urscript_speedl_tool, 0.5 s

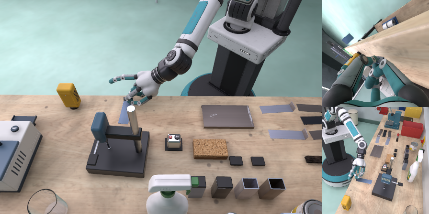R -132 655 566, -73 68 -4, 1 -5 -100, 0, tips 0 -4 145, -20 7 93, 7 9 146, -4 7 143, -86 -28 147. Camera 687, -1 78 62, 100 1 0

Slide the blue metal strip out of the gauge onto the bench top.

speedl(in_tool([0.015, 0.000, 0.015, 0.00, 0.00, 0.00]), a=5)
rq_move(255)
set_thumb([0.000, 0.000, 0.000])
set_index([0.000, 0.000, 0.000])
set_middle([0.000, 0.000, 0.000])
set_ring([0.000, 0.000, 0.000])
set_little([0.000, 0.000, 0.000])
